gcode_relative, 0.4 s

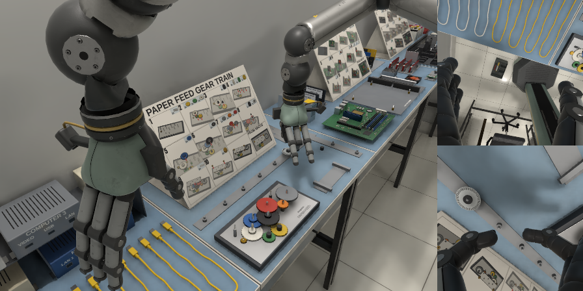R 467 -261 885, -2 2 -100, -64 76 3, 29, tips 0 -25 129, 23 102 130, 0 22 131, -23 102 129. L 474 340 1120, 0 0 -100, 0 -100 0, 126, tips 0 76 145, 23 -74 147, 0 -74 147, -23 -74 147. Base. Camera 233 533 1426, 44 -71 -55, -87 -49 -5

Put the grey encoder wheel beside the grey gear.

T1 G91 G1 X15.6 Y-53.3 Z-11.3 A0.4 B0.2 C1.1 S29.4
T2 G91 G1 X0.0 Y-0.3 Z0.1
